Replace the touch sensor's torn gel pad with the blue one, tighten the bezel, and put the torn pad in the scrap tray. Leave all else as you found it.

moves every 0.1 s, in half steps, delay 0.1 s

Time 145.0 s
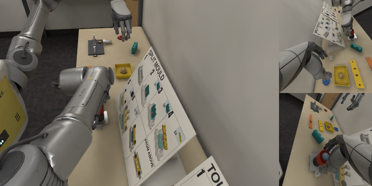C541 R465636383499600499534501594064t512511634i525591636m507590635r489544571e464568275 L479599466503600499441503581058t513486634i525412635m507412635r489456571e389571502

Rt501504500i500496500m500495500
Rt501504500i500495500m500495500
Rt501504500i500495500m500495500
Rt501504500i500495500m500495500
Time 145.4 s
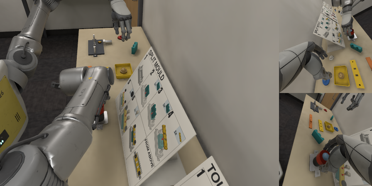C541 R465636383499600499534501594052t513516634i525585636m507584635r489544571e464568275 L479599466503600499441503581058t513486634i525412635m507412635r489456571e389571502

Rt501504500i500494500m500495500
Rt500499500i500494500m500495500
Ri500494500m500499500
Rt500507499i500497499m500497499
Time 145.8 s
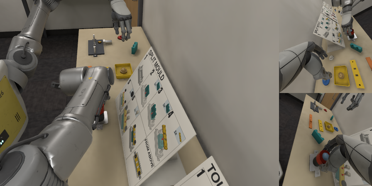C541 R465635383499600499534501594048t513515634i526579636m507580636r489544571e464568276 L479599466503600499441503581058t513486634i525412635m507412635r489456571e389571502

Rt501517498i499494499m500494498r500500497
Rt502524496i499491498m500490497
R497498497500512500500t502523496i499490498r500500497
R499498498500528500500t502523496i499488498m500488497r500500497
R499498498500548500500t502522496r500500497e476436533
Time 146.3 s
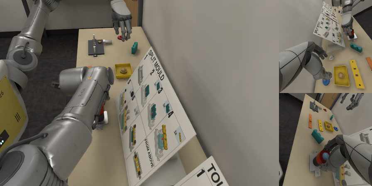C541 R465636383499600499540501592045t513519634i526580636m507580635r489544568e463565277 L479599466503600499441503581058t513486634i525412635m507412635r489456571e389571502

R497498497500568500500t502523496r500500497
R497500497499578498500t502523495r500501497
R497500497500580497500t502523495i498488497r500501497
R499500498500580497500t502523495r500501497
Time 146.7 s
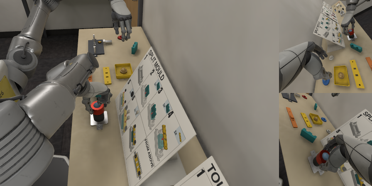C541 R464636384498600500579501562045t513519634i526579636m507580635r489544564e456550289 L479599466503600499441503581058t513486634i525412635m507412635r489456571e389571502

R499500498499580498500t502523495
R499498498497580500500t502523496r500501498
R499500498497580500500t502523496e475478592
R497500497499580498500t502523496r500502499
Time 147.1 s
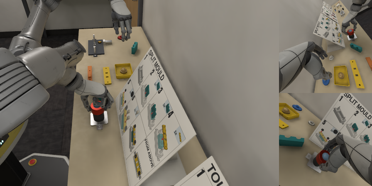C541 R465636384498600501600502508045t513518634i526579635m507579635r489545561e452543307 L479599466503600499441503581058t513486634i525412635m507412635r489456571e389572502

R496498498497580497500t502524495i499489498
R496500498499580498500t502524495
R496500498499580498500t502524495
R497500497498580501500t502523496
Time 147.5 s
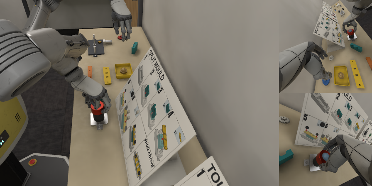C541 R465636385500600502587501451045t513518634i526579635m507579636r489547560e448544321 L479599466503600499441503581058t513486634i525412635m507412635r489456571e389572502

R499500498498580501500t502523496
R499500498500568500500t502523496e499518545
R497500500499552498500t502524495
R497500500500530500500t502524495
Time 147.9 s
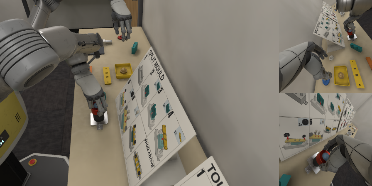C541 R466636385501600501550500414045t513518634i526579635m507579635r489547560e448547330 L479599466503600499441503581058t513486634i525412635m507412635r489456571e389571502

R499500498500512500500t502524495
Rt502523495
Rt502523496
Rt502521496i498490498m499490497
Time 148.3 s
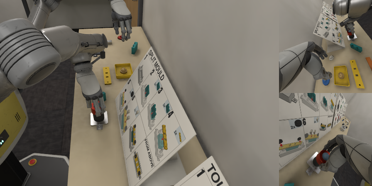C541 R466636385501600501542500409045t513518634i526579636m507579636r489547560e448547331 L479599466503600499441503581058t513486634i525412635m507412635r489456571e389571502

Rt501509499i499495499m500495499
Rt500499500i501500500m501500500
Ri500501500m501501500
Ri500501500m500501500
Rt500500499i500501500m500501500
Rt500499500i500502500m500502500
Rt499495500i500506500m500507500r500499502
Rt499493500i500509500m500510500r500498505
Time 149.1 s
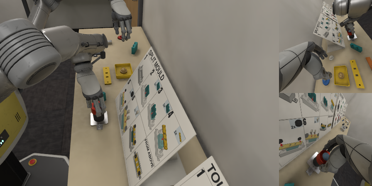C541 R466636385501600501542500409051t513515634i526582636m507582636r489547560e448547331 L479599466503600499441503581058t513486634i525412635m507412635r489456571e389571502

Ri499509500r500499506
Rt500498500r500499506
Rr500499505
Rr500498504
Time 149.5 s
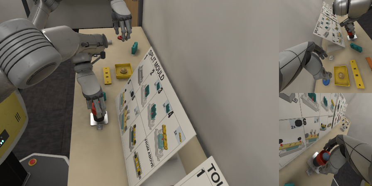C541 R466636385501600501542500409066t512509634i525592636m507591636r489545567e448547331 L479599466503600499441503581058t513486634i525412635m507412635r489456571e389571502

R499498498500486500500r500499503
R499498498500468500500
R499498498500444500500r500500501
R497498500500424500500
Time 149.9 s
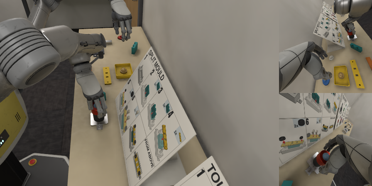C541 R466636385501600501556500417066t512510634i525592636m507591636r489544571e448546328 L479599466503600499441503581058t513486634i525412635m507412635r489456571e389571502

R497496500500412500500
R496496498500410500500
R499498498501410502500e512492427
R499498498501410502500
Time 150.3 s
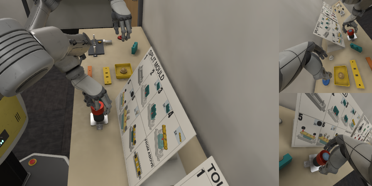C541 R465636385500600500595500468066t512510634i525592636m507591636r489544571e450543314 L479599466503600499441503581058t513486634i525412635m507412635r489456571e389571502

R497498500503410500500
R497498500503410500500
R499498498501410502500
R497498497501410502500e528548406
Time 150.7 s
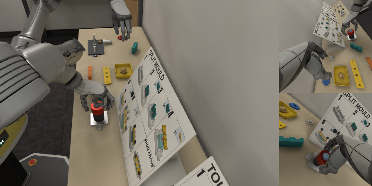C541 R464636384499600500594501534066t512510634i525592636m507591636r489544571e455548295 L479599466503600499441503581058t513486634i525412635m507412635r489456571e389571502

R499498498501410502500
R499498498503410500500
R499498498504424502500
R500500497503442503500
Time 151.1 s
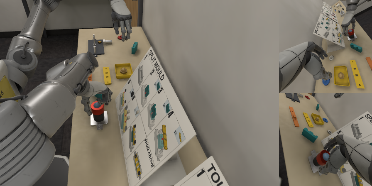C541 R464636383500600499553501585066t512510634i525592636m507591636r489544571e462561279 L479599466503600499441503581058t513486634i525412635m507412635r489456571e389571502

R500500500503466503500
R500500500503486503500
R499498498501498502500
hold
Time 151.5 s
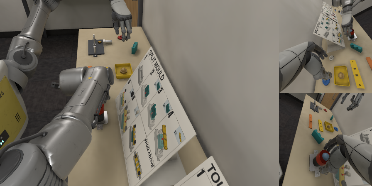C541 R465636383499600499534501594066t512510634i525592636m507591636r489544571e464568275 L479599466503600499441503581058t513486634i525412635m507412635r489456571e389571502

Rt500501500m500499500
Rt501504500i500496500m500495500
Rt501505500
Rt501505500i500496500m500494500
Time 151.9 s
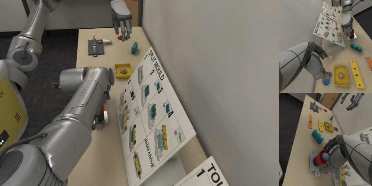C541 R465636383499600500534501594059t512513634i525589636m507588636r489544571e464568275 L479599466503600499441503581058t513486634i525412635m507412635r489456571e389571502

Rt501504500i500495499m500494499
Rt501504500i500495499m500494499
Rt501504500i500495500m500494500
Rt500499500i500496500m500495500
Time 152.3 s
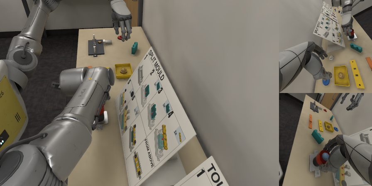C541 R465636383499600500534501594049t513517634i525583635m507581635r489544571e464568275 L479599466503600499441503581058t513486634i525412635m507412635r489456571e389571502

Ri500496500m500501500
R497500500500512500500i500496500
R497500497500528500500i500496500
R497498497499548498500t500507500i500499500m500496499
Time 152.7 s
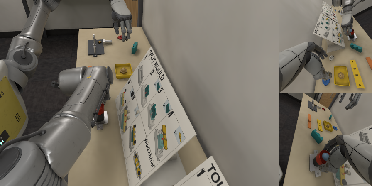C541 R465636383498600500543501590050t513515634i526580635m507582635r489544571e463564277 L479599466503600499441503581058t513486634i525412635m507412635r489456571e389571502

R497498497499566498500t501515498i499495499m499492498r500500497e467420557
R499498498499578498500t502522496i499491498m499488497
R499498498499580498500t501521496i499490498r500500497
R499498498500580497500t501522496i499489498m500488497r500500497
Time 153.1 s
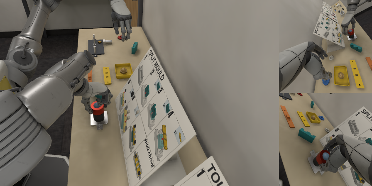C541 R464636384498600500583502556045t513518634i526580635m506580635r489544568e456549290 L479599466503600499441503581058t513486634i525412635m507412635r489456571e389572502

R497498497500580497500t501522496r500500497
R497498497499580498500t501522496r500500497e475468592
R497498497497580500500t501522496r500500497
R496498498499580498500t501522496r500501497
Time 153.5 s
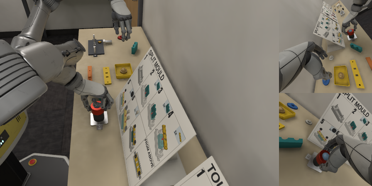C541 R465636384499600501600501500045t513518634i526579635m507579635r489544565e451542307 L479599466503600499441503581058t513486634i525412635m507412635r489456571e389572502

R496498498499580498500t501522496r500501497
R497498497499580498500t501522496
R497498500497580500500t501522496r500501498e488510570
R497498500498578501500t501522496
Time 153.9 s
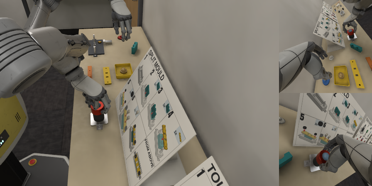C541 R465636385500600501583501444045t513518634i526579635m507579635r489545561e448543322 L479599466503600499441503581058t513486634i525412635m507412635r489456571e389572502

R496498498500578500500t501522496r500501499
R497500497499568498500t501522496r499501499
R499500498499552498500t501522496
R499498498500528500500t501522496
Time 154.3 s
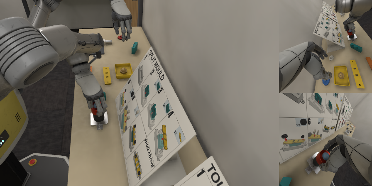C541 R466636385501600500546500411045t513518634i526579635m507579635r489546560e448547330 L479599466503600499441503581058t513486634i525412635m507412635r489456571e389572502

R497498497500510500500t501522496
R497498497500502500500t501522496
Rt501522495
Rt500520496i499491498m500490497
Rt500509499i499496500m500495499
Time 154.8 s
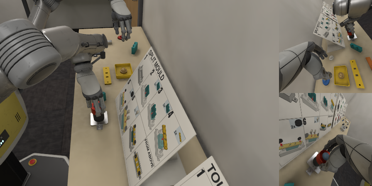C541 R466636385501600501542500409047t513517634i526580635m507580635r488546560e448548331 L479599466503600499441503581058t513486634i525412635m507412635r489456571e389572502

Rt500500501i500501500m499500500
Rt500499500m500501500
Ri500501500
Rt500500499i500501500m500501500
Rt500499500i500502500m500502500
Rt499495500i500506500m500507500r500499502
Rt499492500i500509500m500510500r500499505
Rt499495500i500508500r501497507
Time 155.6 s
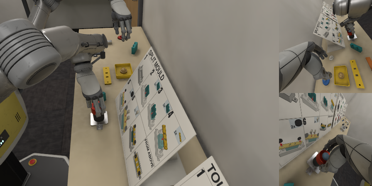C541 R466636385501600500542500409056t512513634i526585635m507585636r488546561e448547331 L479599466503600499441503581058t513486634i525412635m507412635r489456571e389572502

Rr501498507
Rr500499506
Rt500501500r500500504
R499500498500486500500
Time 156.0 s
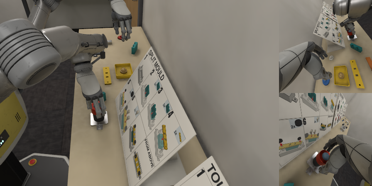C541 R466636385501600500542500409066t512509634i526591635m507591635r489543570e448547331 L479599466503600499441503581058t513486634i525412635m507412635r489456571e389572502

R499498498500468500500e495490494
R499498498500444500500
R497498500500424500500i499500500
R497498500500412500500
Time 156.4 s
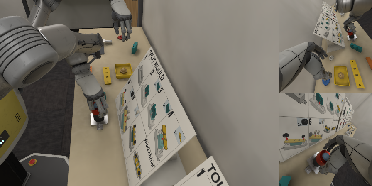C541 R466636385500600500568500426065t512510634i526591635m507591635r489543571e448544326 L479599466503600499441503581058t513486634i525412635m507412635r489456571e389572502

R499498498501410502500e507484437
R499498498501410502500
R497496500502410499500
R497498500503410500500
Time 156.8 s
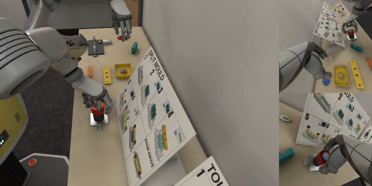C541 R465636385499600500599501484065t512510634i525591635m507591635r489543571e450542311 L479599466503600499441503581058t513486634i525412635m507412635r489456571e389572502

R499498498501410502500
R500498497501410502500e528534403
R499498498503410500500
R497498500503408500500
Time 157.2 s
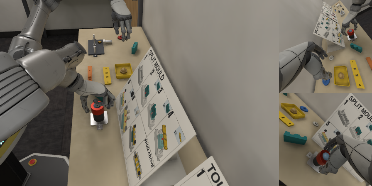C541 R464636384499600499587501549065t512510634i525591635m507591635r489543571e456549291 L479599466503600499441503581058t513486634i525412635m507412635r489456571e389571502

R497498497501410502500
R500498497503424503500
R502498499504442502500
R500500500504464502500
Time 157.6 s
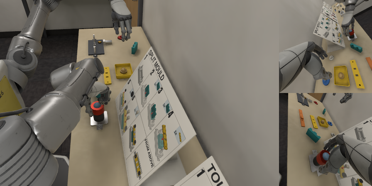C541 R464636383500600499544501590065t512510634i525591635m507591635r489543571e463564277 L479599466503600499441503581058t513486634i525412635m507412635r489456571e389571502

hold
hold
hold
Ri500499500m500499500
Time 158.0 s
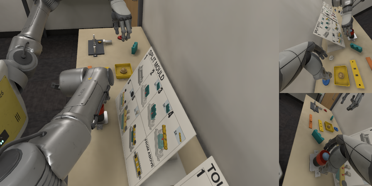C541 R465636383499600500534501594065t512510634i525591635m507591635r489543571e464567275 L479599466503600499441503581058t513486634i525412635m507412635r489456571e389571502

Rt501504500i500496500m500496500
Rt501505500i500495500m500495500
Ri500495500m500495500
Rt501504500i500495500m500495500
Rt501504500i500495500m500495500
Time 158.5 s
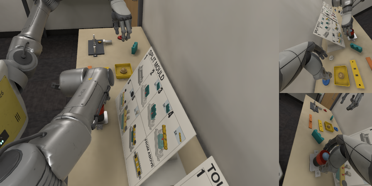C541 R465636383499600500534501594055t513515634i525586635m507586635r489543571e464567275 L479599466503600499441503581058t513486634i525412635m507412635r489456571e389571502

Rt501504500i500495500m500495500
Rt500499500i500495500m500495500
Ri500495500m500495500
Rt500502500i500499500m500499500
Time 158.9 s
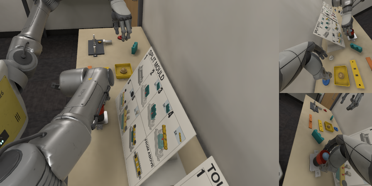C541 R465636383499600500534500594049t513516634i525581635m507580636r489543571e464567275 L479599466503600499441503581058t513486634i525412635m507412635r489456571e389571502

R497498497t501512499i500496499m500496498r500500499
Rt501520497i499493498m500492497r500500497
Rt502522496i499490498m500489497
R497498500500512500500t501520496i499489498m500489497r500500497
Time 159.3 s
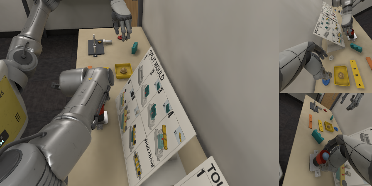C541 R465636383499600500534501594046t513518634i525580635m507580635r489544569e464567275 L479599466503600499441503581058t513486634i525412635m507412635r489456571e389571502

R497498500500528500500t501521496i499488498m500488497r500500497
R497498500499548498500t501522496r500500497e474434538
R497498497499566498500t501522496r500500497
R497498497499578498500t501522496r500501497
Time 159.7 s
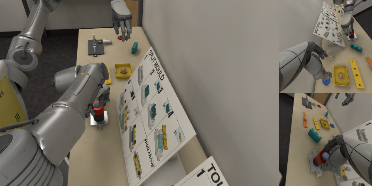C541 R465636383499600500557501582045t513518634i526579635m507579635r489544565e459555282 L479599466503600499441503581058t513486634i525412635m507412635r489456571e389572502

R497498497499580498500t501522496r500501497
R497498497499580498500t501522496r500501497e473448589
R496498498499580498500t501522496r500501498
R496498498499580498500t501522496
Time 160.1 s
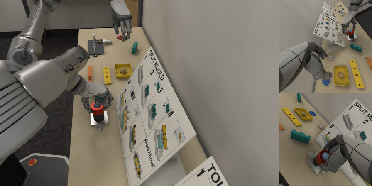C541 R465636384498600501593501537045t513518634i526579635m507579635r489545561e453544299 L479599466503600499441503581058t513486634i525412635m507412635r489456571e389572502

R496498498499580498500t501522496r500502499
R496498498499580498500t501522496e477488587
R496498498499580498500t501522496
R497498500499580498500t501522496
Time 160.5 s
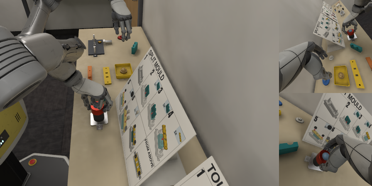C541 R465636385500600502598501479045t513518634i526579635m507579635r489547560e448541316 L479599466503600499441503581058t513486634i525412635m507412635r489456571e389572502

R499498498498580501500t501522496
R499498498498580501500t501522496
R499500498499580498500t501522496e495520556
R497500500499570498500t501522496
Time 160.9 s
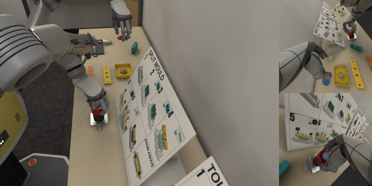C541 R466636385500600501570501428045t513518634i526579635m507579635r489547560e447544328 L479599466503600499441503581058t513486634i525412635m507412635r489456571e389572502

R497498500500552500500t501523496
R499498498500530500500t501522496e515524511
R499500498500512500500t501522496
Rt501522496
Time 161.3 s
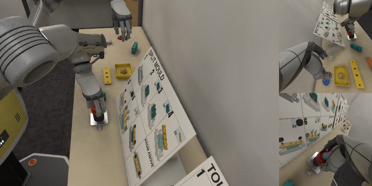C541 R466636385501600501543500410045t513518634i526579635m507579635r489547560e448548330 L479599466503600499441503581058t513486634i525412635m507412635r489456571e389572502

Rt501522496
Rt501520496i499490498m500490497
R499498498t500509499i499496499m500495499
Rt500499500i500501500m500500501
Rm500501500
hold
Rt500499500i500501500m500501499
Ri500502500m500502500
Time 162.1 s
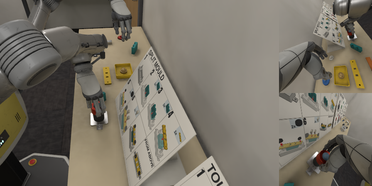C541 R466636385501600501543500410050t513516634i526581635m507581635r489547560e448548330 L479599466503600499441503581058t513486634i525412635m507412635r489456571e389572502

Rt499495500i500507500m500507500r500499502
Rt499493500i500509500m500510500r500498505
Ri500508500r500499506
Rt500498500r500499506
Rr500499505
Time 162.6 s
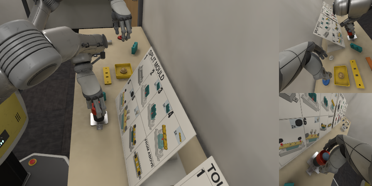C541 R466636385501600501543500410065t512509634i526591635m507591636r489545566e448548330 L479599466503600499441503581058t513486634i525412635m507412635r489456571e389572502

Rr500498504
R499498498500488500500r500499503
R499498498500468500500
R497498497500444500500
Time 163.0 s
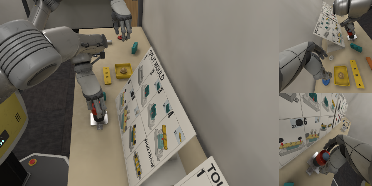C541 R466636385501600500548500413066t512510634i526591635m507591636r489543571e448547329 L479599466503600499441503581058t513486634i525412635m507412635r489456571e389572502

R496498498500424500500
R497498500500414500500e503480451
R499498498500410500500
R499498498501410502500
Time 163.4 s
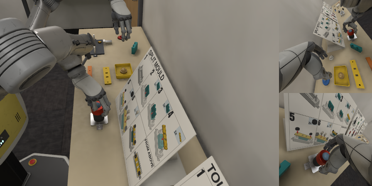C541 R465636385500600500588500452066t512510634i526591635m507591636r489544571e449543319 L479599466503600499441503581058t513486634i525412635m507412635r489456571e389572502

R499498498501410502500
R497498500503410500500e520510412
R497498500503410500500
R497498500501410502500
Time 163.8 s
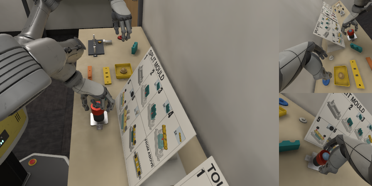C541 R464636384499600500598501517066t512510634i526591635m507591636r489544571e454545300 L479599466503600499441503581058t513486634i525412635m507412635r489456571e389571502

R499498498501410502500
R499498498503410500500
R499498498503410500500
R499498498503424503500
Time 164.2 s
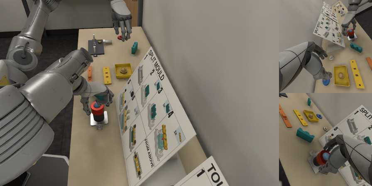C541 R464636383500600499566501575066t512510634i526591635m507591636r489544571e460558282 L479599466503600499441503581058t513486634i525412635m507412635r489456571e389571502

R502498499503442503500e526570457
R500500500503464503500
R499500498
hold
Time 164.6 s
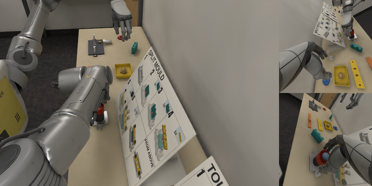C541 R465636383499600499534501594066t512510634i526591635m507591636r489544571e464567276 L479599466503600499441503581058t513486634i525412635m507412635r489456571e389571502

hold
Ri500499500m500499500
Rt501503500i500496500m500496500
Rt501504500i500495500m500495500
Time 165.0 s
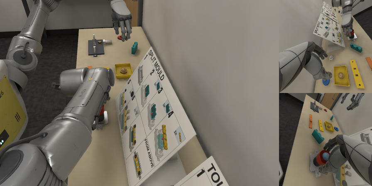C541 R465636383498600500534501594064t512510634i526590635m507590636r489544571e464568275 L479599466503600499441503581058t513486634i525412635m507412635r489456571e389571502

Rt501504500i500495500m500495500
Rt501504500i500495500m500495500
Rt501504500i500495500m500495500
Rt501504500i500495500m500495500
